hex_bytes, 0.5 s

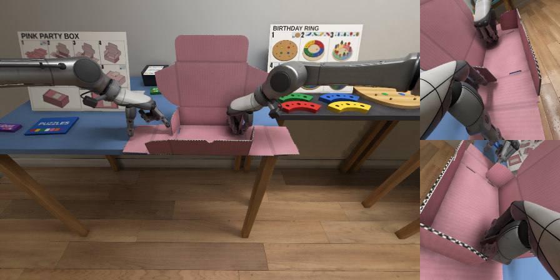R 100 387 490, 8 99 14, -93 2 37, 0, tips 17 40 134, 25 53 134, 6 55 133, -12 56 131. L -203 369 473, 7 100 -3, -92 6 -38, 74, tips 9 10 133, 16 -112 134, 7 -47 80, -11 -44 71. Base. Head 0 41. Camera 1206, 0 66 75, 100 0 0

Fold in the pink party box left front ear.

800800800800800800FFF8008008008008008008008008008008008008739E67FB7C17808D74A6800800800800800800800800800800800800800800800800800
